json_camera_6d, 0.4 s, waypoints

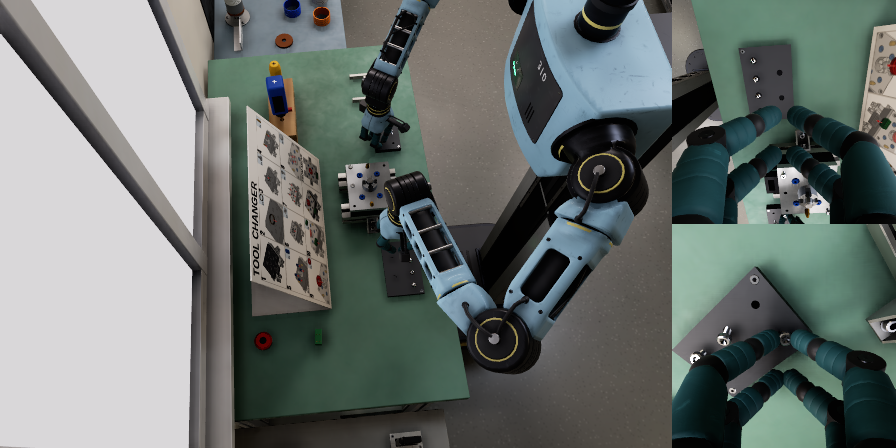R 110 -234 1459, 3 41 91, -57 75 -32, 7, tips 19 -10 131, 19 13 131, -19 6 131, -19 -7 131. L 132 37 1157, 2 42 91, -100 2 2, 3, tips 19 10 131, 19 -10 131, -19 -9 131, -19 10 131. Base. Camera 2106, -2 -41 -91
{"right": {"position": [0.110, -0.234, 1.459], "rotation": [0.820, 0.512, -0.255, -0.571, 0.755, -0.322], "gripper": 0.007, "thumb": [0.019, -0.010, 0.131], "index": [0.019, 0.013, 0.131], "middle": [-0.019, 0.006, 0.131], "ring": [-0.019, -0.007, 0.131]}, "left": {"position": [0.132, 0.037, 1.157], "rotation": [0.011, 0.909, -0.416, -1.000, 0.020, 0.016], "gripper": 0.003, "thumb": [0.019, 0.010, 0.131], "index": [0.019, -0.010, 0.131], "middle": [-0.019, -0.009, 0.131], "ring": [-0.019, 0.010, 0.131]}, "base": [0.000, 0.000, 0.000]}

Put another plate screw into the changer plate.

{"right": {"position": [0.109, -0.236, 1.456], "rotation": [0.820, 0.512, -0.255, -0.571, 0.755, -0.323], "gripper": 0.000, "thumb": [0.019, -0.006, 0.129], "index": [0.019, 0.007, 0.129], "middle": [-0.019, 0.002, 0.129], "ring": [-0.019, -0.004, 0.129]}, "left": {"position": [0.132, 0.037, 1.157], "rotation": [0.011, 0.910, -0.415, -1.000, 0.020, 0.016], "gripper": 0.003, "thumb": [0.019, 0.010, 0.130], "index": [0.019, -0.009, 0.131], "middle": [-0.019, -0.009, 0.131], "ring": [-0.019, 0.010, 0.131]}, "base": [0.000, 0.000, 0.000]}
